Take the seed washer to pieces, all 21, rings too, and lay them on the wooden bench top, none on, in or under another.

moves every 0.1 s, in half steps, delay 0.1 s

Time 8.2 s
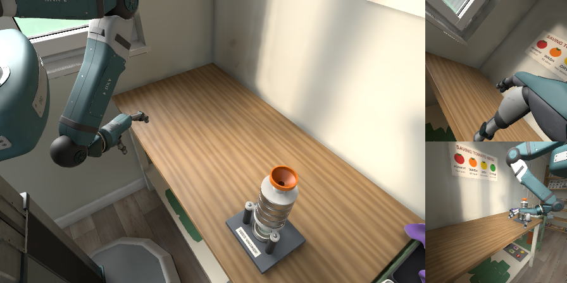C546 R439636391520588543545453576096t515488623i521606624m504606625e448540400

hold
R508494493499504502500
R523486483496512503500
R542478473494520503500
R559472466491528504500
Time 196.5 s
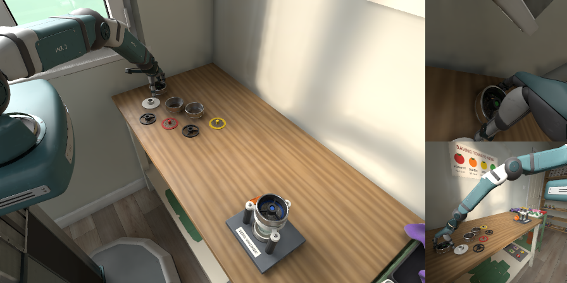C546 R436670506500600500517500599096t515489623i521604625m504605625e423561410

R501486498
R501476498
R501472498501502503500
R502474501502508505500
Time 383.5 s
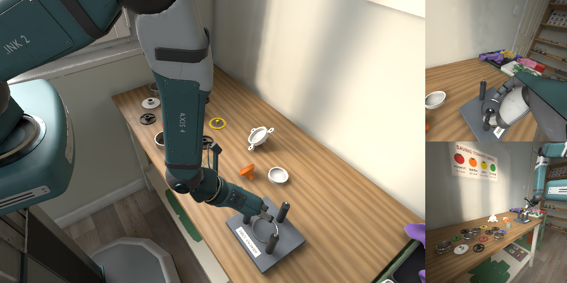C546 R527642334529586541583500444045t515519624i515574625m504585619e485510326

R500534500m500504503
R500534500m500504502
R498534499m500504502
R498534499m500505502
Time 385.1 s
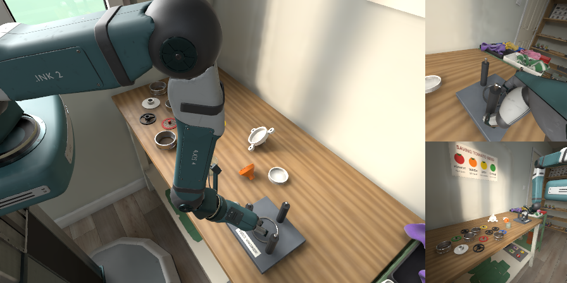C546 R527661334527587541583501444051t515519624i515574625m504596625e492529326

R501510498500500509500
hold
hold
hold
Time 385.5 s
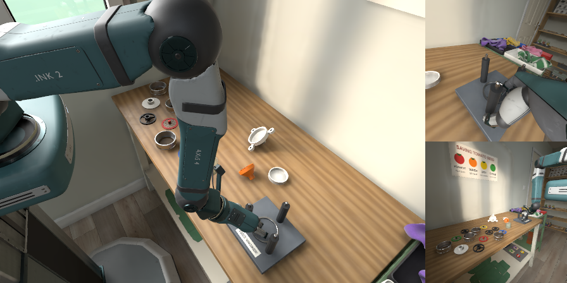C546 R527663334522588541583505444051t515519624i515574625m504596625e492529326

R500502500
R501506498
R500508500
R500508500
R500508500
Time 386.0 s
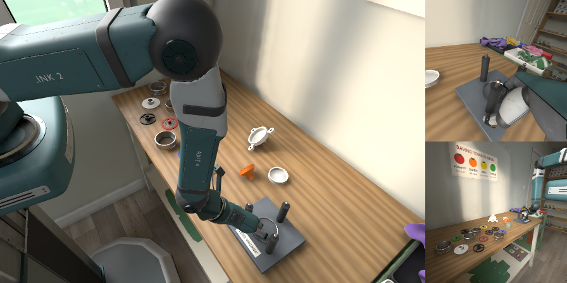C546 R527664334522588541583505444051t515519624i515574625m504596625e492530326

R500508500
R500500500m500501501
Rm499502501
Rm498502502
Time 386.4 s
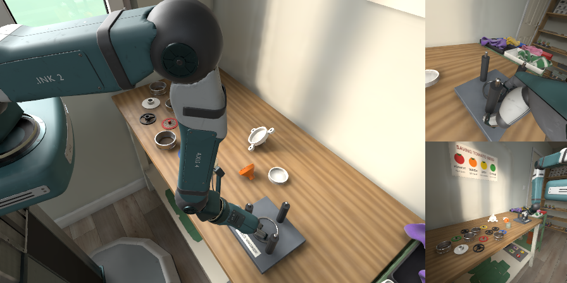C546 R527665334523588541583505444051t515519624i515574625m505596625e492530326

Rm499501501
Rm499501500
Rm499501499
Rm499501498
R500500504m499501498
R502500505500498500500
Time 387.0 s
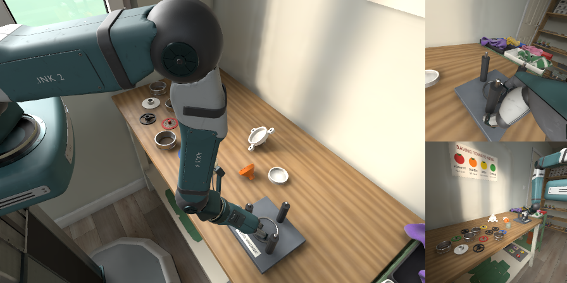C546 R527665334523588541583505444051t515519624i515574625m504596625e492530326

hold
Rm501499501
hold
hold
Rt501507500i505492500
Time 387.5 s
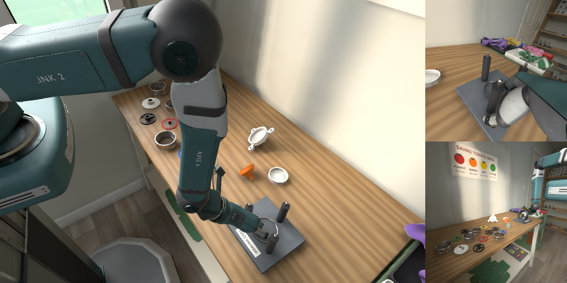C546 R527665334522588541583505444051t515519624i515574625m504596625e492530326

Rt501515500i505490500
Rt502522497i504485497
Rt503523495i502485495
R502498501t503525493i501485495
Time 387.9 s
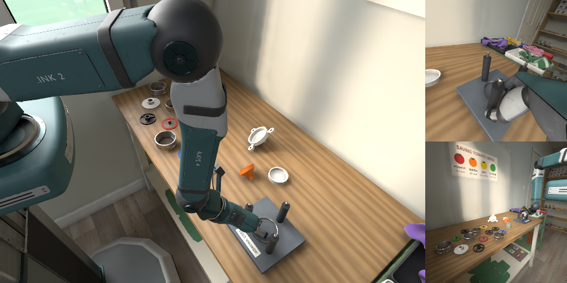C546 R527665335522588541583505444034t516530625i520561624m504596625e492530326

Rt502525493i501485494m500500501
Rt501525492
Rt500525492
Rt500526491m499499501
hold
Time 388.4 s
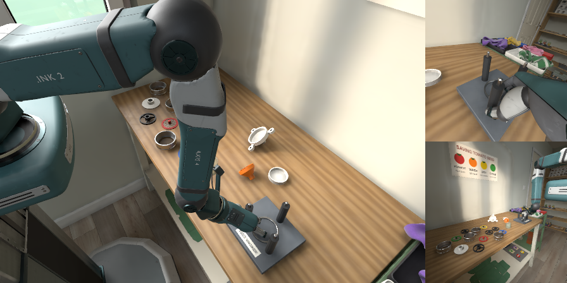C546 R526665335522588541583505444031t516532625i525560624m504596626e492530326

Rm499499500
hold
Rt500520494i497489496m500500499
R505500498t500507499i499496499m501500500
Rt500499500i500501500m500500501
Rt500497499i501503500m500500501
Rt500497499i502505500
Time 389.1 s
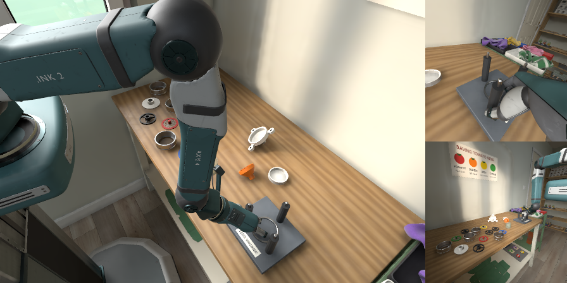C546 R527664335522588541583505444034t516529626i525560624m504596626e492530326

Ri501503500
Rt500494500i497502501m500477492
Rt500495499i495502501m501452467
Ri494504501m501457462
